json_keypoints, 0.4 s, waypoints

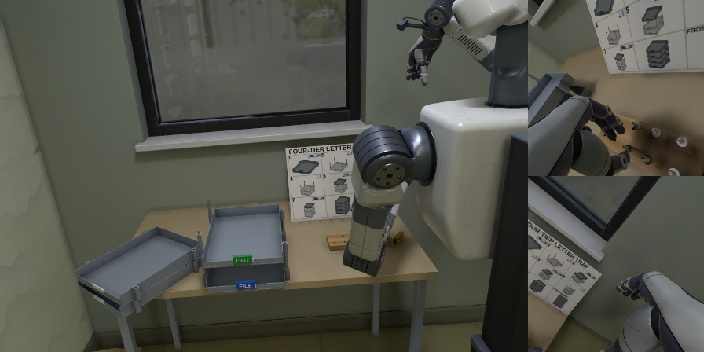R 608 -47 553, 0 0 -100, 100 0 0, 96, tips 15 -12 123, 21 106 124, 4 106 125, -13 107 122, -28 104 102. L 550 124 102, 3 4 -100, -65 -76 -5, 23, tips 15 -27 124, 24 -66 125, 6 -66 125, -10 -40 66, -21 -39 59. Base. Camera -668 455 761, 93 0 -36, -3 -100 -8
{"right": {"points": [608.4, -46.9, 673.1, 550.4, -46.9, 553.1, 666.4, -47.0, 553.0], "thumb": [15.0, -12.0, 123.1], "index": [21.1, 105.6, 124.2], "middle": [4.0, 106.2, 125.3], "ring": [-12.5, 106.7, 121.6], "little": [-28.1, 104.4, 102.2]}, "left": {"points": [546.2, 119.5, 222.0, 536.2, 107.4, 101.1, 564.1, 140.2, 103.2], "thumb": [14.6, -27.5, 124.2], "index": [23.8, -65.5, 125.3], "middle": [5.9, -65.7, 125.4], "ring": [-10.0, -39.9, 65.9], "little": [-21.3, -39.5, 59.2]}, "base": [0.0, 0.0, 0.000]}

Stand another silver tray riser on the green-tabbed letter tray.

{"right": {"points": [608.4, -47.0, 673.1, 550.4, -46.9, 553.1, 666.4, -47.0, 553.1]}, "left": {"points": [545.6, 119.1, 188.7, 538.6, 110.5, 68.0, 560.7, 136.2, 69.7], "thumb": [14.6, -32.5, 124.2], "index": [23.8, -60.5, 125.3], "middle": [5.9, -60.7, 125.4], "ring": [-10.1, -39.8, 65.9], "little": [-21.0, -39.5, 59.2]}, "base": [0.0, -0.1, 0.000]}
